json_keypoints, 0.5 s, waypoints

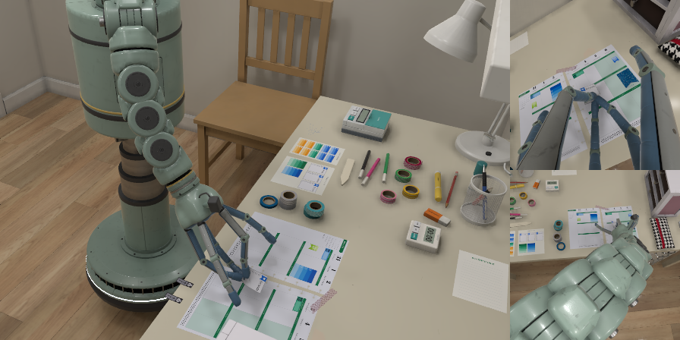R 722 72 61, 52 40 -76, -43 -65 -63, 0, tips 0 -4 193, 103 -33 190, 3 4 192, -5 6 193, -103 -33 189. Camera 1366 -188 807, -75 32 -58, 36 93 4
{"arm": {"points": [659.2, 24.8, 151.6, 726.0, 78.8, 67.2, 717.4, 65.8, 54.6], "thumb": [0.0, -4.3, 192.8], "index": [102.7, -33.4, 189.5], "middle": [2.6, 3.6, 192.4], "ring": [-4.6, 6.3, 193.0], "little": [-102.8, -33.4, 188.8]}}

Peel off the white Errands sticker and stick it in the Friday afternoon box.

{"arm": {"points": [679.8, 19.5, 132.4, 750.0, 73.5, 50.3, 738.7, 56.5, 33.7], "thumb": [0.0, 11.6, 185.0], "index": [102.6, -33.6, 189.6], "middle": [-5.5, -7.1, 186.1], "ring": [4.8, -6.2, 186.4], "little": [-102.7, -33.0, 188.9]}}
